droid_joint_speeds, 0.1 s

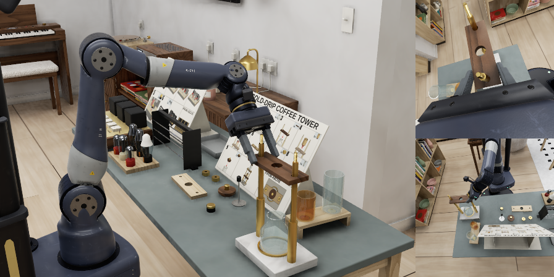R joints 25 18 82 -43 75 89, 396 -320 261, -16 -65 -74, -97 24 -1, 55. Torso joints 363. Base. Camera -497 -1098 762, 63 69 -36, 73 -68 -2

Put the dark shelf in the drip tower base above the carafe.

[0.00, 0.02, 0.06, -0.01, -0.05, 0.05, 0.59, 0.000, 0.000, 0.000, 0.00]
